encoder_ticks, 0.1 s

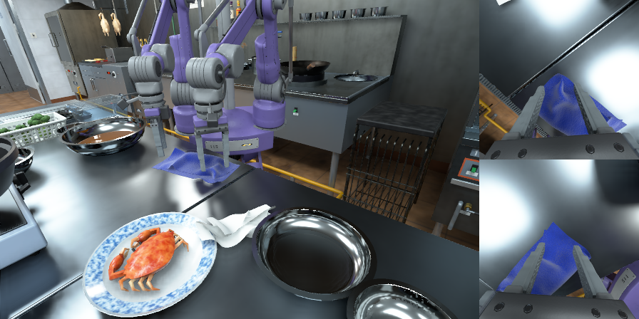R joints 8 -9 115 1 81 -103, 294 -221 856, 0 0 -100, -100 -9 0, 52. L joints -26 19 109 -4 81 -140, 421 -51 854, 0 0 -100, 23 -97 0, 54. Torso joints 238. Camera 1032 0 1181, -89 3 -46, 5 100 -5
2134,1950,3360,2063,2964,880,52,1747,2259,3284,2001,2972,453,54,238

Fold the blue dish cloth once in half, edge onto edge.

2117,1898,3327,2061,2964,998,45,1751,2215,3280,2001,2971,552,57,238
